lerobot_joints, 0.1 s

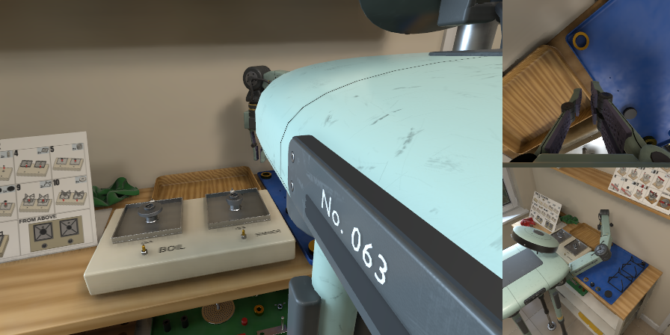R joints 35 117 -85 80 -64 99 79, 765 85 127, -1 0 -100, -52 -86 0, 15. Torso joints 579. Base. Camera -74 233 443, 91 -13 -39, -15 -99 -4
{"j1.pos": 35.4, "j2.pos": 116.6, "j3.pos": -84.7, "j4.pos": 80.3, "j5.pos": -64.1, "j6.pos": 99.2, "j7.pos": 79.3, "grip.pos": 12, "t1.pos": 579.4, "forward.pos": 0.0, "left.pos": 0.0, "turn_left.pos": 0.0}

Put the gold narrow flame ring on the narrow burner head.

{"j1.pos": 34.3, "j2.pos": 114.9, "j3.pos": -85.4, "j4.pos": 76.4, "j5.pos": -66.5, "j6.pos": 99.7, "j7.pos": 97.2, "grip.pos": 12, "t1.pos": 580.4, "forward.pos": -0.1, "left.pos": 0.0, "turn_left.pos": 0.0}
